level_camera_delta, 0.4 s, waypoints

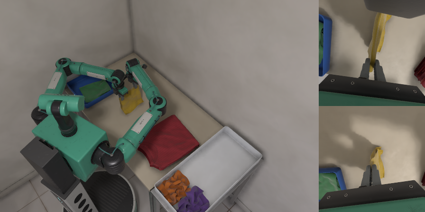R -173 1385 1255, 0 100 0, 73 -1 -69, 3. L -263 1391 1154, -1 100 0, 73 1 -69, 12. Base. Camera 1543, 0 79 61, 100 0 0

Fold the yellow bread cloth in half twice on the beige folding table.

R531457483500507500497 L521458496500506500495 B500500500
